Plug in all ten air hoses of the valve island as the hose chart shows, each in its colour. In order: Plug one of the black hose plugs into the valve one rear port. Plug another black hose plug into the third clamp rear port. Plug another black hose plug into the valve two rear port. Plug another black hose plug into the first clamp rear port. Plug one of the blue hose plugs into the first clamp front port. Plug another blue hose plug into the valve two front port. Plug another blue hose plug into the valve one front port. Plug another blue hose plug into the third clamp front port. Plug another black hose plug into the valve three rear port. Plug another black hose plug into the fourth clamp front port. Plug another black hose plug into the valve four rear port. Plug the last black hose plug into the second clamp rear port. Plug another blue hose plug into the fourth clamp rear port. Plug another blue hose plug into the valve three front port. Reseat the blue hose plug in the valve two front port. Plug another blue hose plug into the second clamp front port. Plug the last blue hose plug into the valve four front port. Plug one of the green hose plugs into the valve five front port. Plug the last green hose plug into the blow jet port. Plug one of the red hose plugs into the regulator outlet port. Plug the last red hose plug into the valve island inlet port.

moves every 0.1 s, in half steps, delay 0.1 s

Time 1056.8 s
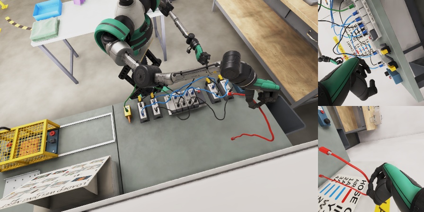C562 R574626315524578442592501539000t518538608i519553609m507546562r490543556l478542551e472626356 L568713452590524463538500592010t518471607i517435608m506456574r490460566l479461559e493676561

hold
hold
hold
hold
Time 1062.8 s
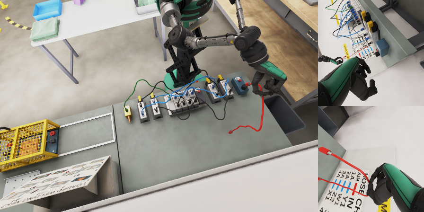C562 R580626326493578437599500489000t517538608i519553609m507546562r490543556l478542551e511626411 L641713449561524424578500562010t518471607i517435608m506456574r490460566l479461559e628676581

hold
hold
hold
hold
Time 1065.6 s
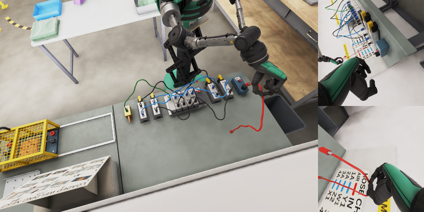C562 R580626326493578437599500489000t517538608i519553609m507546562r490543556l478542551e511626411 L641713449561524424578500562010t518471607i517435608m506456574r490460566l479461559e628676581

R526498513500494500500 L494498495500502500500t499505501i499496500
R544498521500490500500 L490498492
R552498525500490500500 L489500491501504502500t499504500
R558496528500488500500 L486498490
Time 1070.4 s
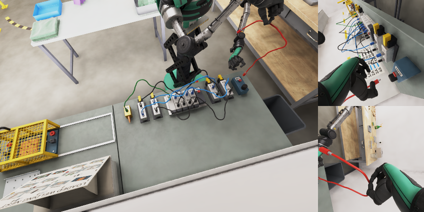C562 R616625423544576452574500568000t517538608i519553609m507546562r490543556l478542551e521643416 L613710427540531414591500542017t517476607i517431608m506456574r490460566l479461559e641668555

hold
hold
hold
hold
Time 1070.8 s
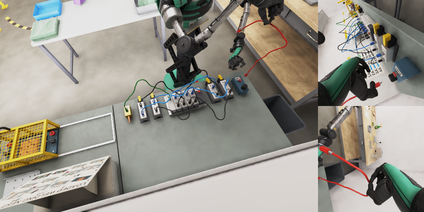C562 R616625423544576452574500568000t517538608i519553609m507546562r490543556l478542551e521643416 L613710427540531414591500542017t517476607i517431608m506456574r490460566l479461559e641668555

hold
hold
hold
hold
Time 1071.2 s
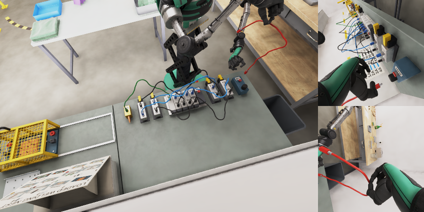C562 R616625423544576452574500568000t517538608i519553609m507546562r490543556l478542551e521643416 L613710427540531414591500542017t517476607i517431608m506456574r490460566l479461559e641668555

hold
hold
hold
hold
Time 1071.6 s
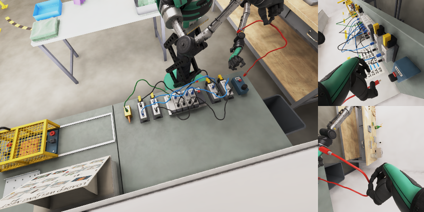C562 R616625423544576452574500568000t517538608i519553609m507546562r490543556l478542551e521643416 L613710427540531414591500542017t517476607i517431608m506456574r490460566l479461559e641668555

hold
hold
hold
hold
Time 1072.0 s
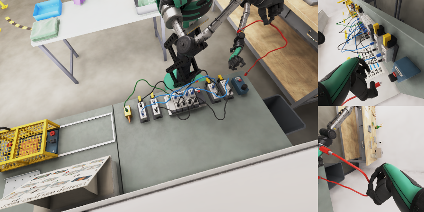C562 R616625423544576452574500568000t517538608i519553609m507546562r490543556l478542551e521643416 L613710427540531414591500542017t517476607i517431608m506456574r490460566l479461559e641668555

hold
hold
hold
hold
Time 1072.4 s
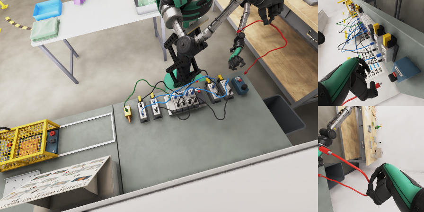C562 R616625423544576452574500568000t517538608i519553609m507546562r490543556l478542551e521643416 L613710427540531414591500542017t517476607i517431608m506456574r490460566l479461559e641668555

hold
hold
hold
hold
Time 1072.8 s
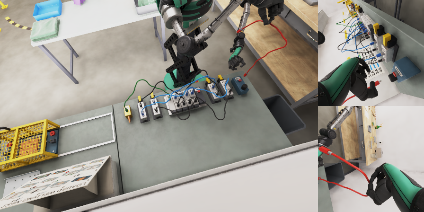C562 R616625423544576452574500568000t517538608i519553609m507546562r490543556l478542551e521643416 L613710427540531414591500542017t517476607i517431608m506456574r490460566l479461559e641668555

hold
hold
hold
hold
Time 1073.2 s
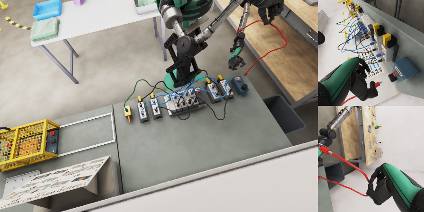C562 R616625423544576452574500568000t517538608i519553609m507546562r490543556l478542551e521643416 L613710427540531414591500542017t517476607i517431608m506456574r490460566l479461559e641668555

hold
hold
hold
hold
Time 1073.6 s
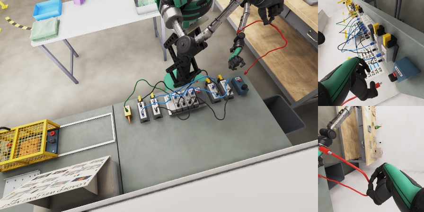C562 R616625423544576452574500568000t517538608i519553609m507546562r490543556l478542551e521643416 L613710427540531414591500542017t517476607i517431608m506456574r490460566l479461559e641668555

hold
hold
hold
hold
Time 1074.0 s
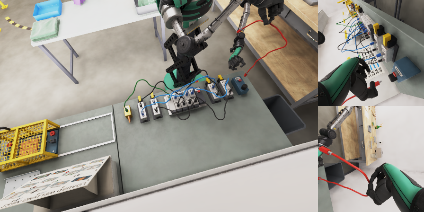C562 R616625423544576452574500568000t517538608i519553609m507546562r490543556l478542551e521643416 L613710427540531414591500542017t517476607i517431608m506456574r490460566l479461559e641668555

hold
hold
hold
hold
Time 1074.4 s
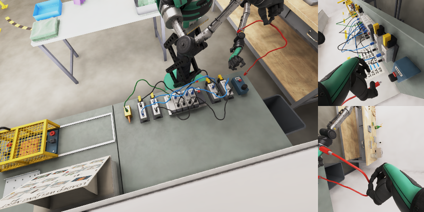C562 R616625423544576452574500568000t517538608i519553609m507546562r490543556l478542551e521643416 L613710427540531414591500542017t517476607i517431608m506456574r490460566l479461559e641668555

hold
hold
hold
hold
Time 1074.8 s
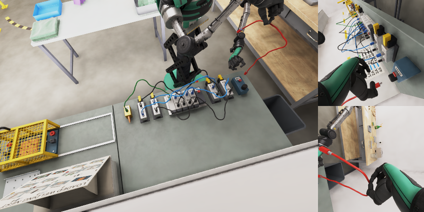C562 R616625423544576452574500568000t517538608i519553609m507546562r490543556l478542551e521643416 L613710427540531414591500542017t517476607i517431608m506456574r490460566l479461559e641668555

hold
hold
hold
hold
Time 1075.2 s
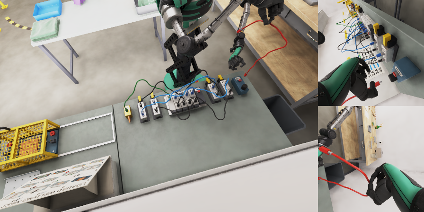C562 R616625423544576452574500568000t517538608i519553609m507546562r490543556l478542551e521643416 L613710427540531414591500542017t517476607i517431608m506456574r490460566l479461559e641668555

hold
hold
hold
hold
